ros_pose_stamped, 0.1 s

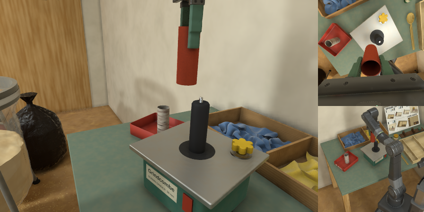R 469 -206 354, 0 0 -100, -70 -72 0, 42. Camera 84 -404 377, 77 54 -35, 58 -82 1
pose: {position: {x: 0.4689, y: -0.2063, z: 0.3538}, orientation: {x: -0.927, y: 0.376, z: 0.002, w: 0.001}}
gripper: {position: 0.0415}

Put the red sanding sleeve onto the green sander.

pose: {position: {x: 0.4642, y: -0.2284, z: 0.3531}, orientation: {x: -0.927, y: 0.375, z: 0.002, w: -0.002}}
gripper: {position: 0.0316}
